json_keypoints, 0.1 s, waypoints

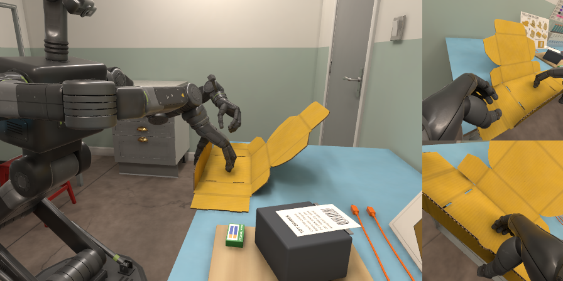R 515 98 25, -15 0 -99, 92 37 -14, 83, tips 15 -3 124, 21 96 125, 4 95 125, -12 97 122, -28 98 106. L 481 358 80, 0 -74 -67, -100 -1 1, 18, tips 16 -29 124, 22 -63 126, 4 -61 125, -12 -61 122, -28 -63 110. Base. Camera 798 -708 356, -32 90 -29, 94 34 0
{"right": {"points": [533.3, 97.6, 143.5, 467.4, 79.1, 32.3, 562.1, 116.8, 17.6], "thumb": [14.8, -2.7, 124.4], "index": [21.4, 95.9, 124.9], "middle": [4.0, 94.8, 125.3], "ring": [-12.4, 97.0, 121.8], "little": [-27.7, 97.6, 105.9]}, "left": {"points": [480.2, 447.4, 160.6, 461.6, 357.9, 80.5, 499.7, 358.3, 80.3], "thumb": [15.6, -28.9, 124.4], "index": [21.7, -62.8, 125.5], "middle": [4.3, -61.2, 124.9], "ring": [-12.5, -60.7, 121.5], "little": [-27.5, -63.2, 109.7]}, "base": [0.0, 0.0, 0.000]}

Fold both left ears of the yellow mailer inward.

{"right": {"points": [534.9, 97.3, 132.9, 463.7, 77.2, 24.3, 561.3, 116.6, 5.7], "thumb": [15.1, -1.8, 124.2], "index": [21.5, 94.9, 125.4], "middle": [5.0, 105.1, 125.3], "ring": [-12.3, 97.2, 121.8], "little": [-27.6, 97.7, 106.0]}, "left": {"points": [583.8, 469.4, 137.4, 527.1, 381.0, 66.5, 606.9, 366.8, 66.7], "thumb": [14.9, -8.8, 124.4], "index": [21.5, -84.4, 125.5], "middle": [4.3, -84.5, 125.0], "ring": [-12.5, -82.5, 121.7], "little": [-27.2, -83.7, 109.5]}, "base": [0.0, 0.1, 0.001]}
